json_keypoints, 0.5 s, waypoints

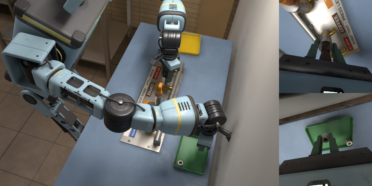R 671 -244 68, 0 0 -100, -6 -100 0, 19. L 473 24 123, 0 -1 -100, -65 76 0, 38. Base. Camera 573 -822 1033, -16 61 -77, 97 26 0
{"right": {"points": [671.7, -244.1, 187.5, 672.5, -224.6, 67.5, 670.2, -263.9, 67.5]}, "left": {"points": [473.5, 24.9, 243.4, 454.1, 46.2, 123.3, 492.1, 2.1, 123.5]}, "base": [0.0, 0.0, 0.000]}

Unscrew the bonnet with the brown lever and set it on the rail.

{"right": {"points": [671.8, -244.3, 188.0, 672.4, -229.7, 68.0, 670.6, -259.1, 68.1]}, "left": {"points": [474.4, 24.4, 243.3, 449.2, 19.3, 123.6, 497.3, 28.9, 123.1]}}
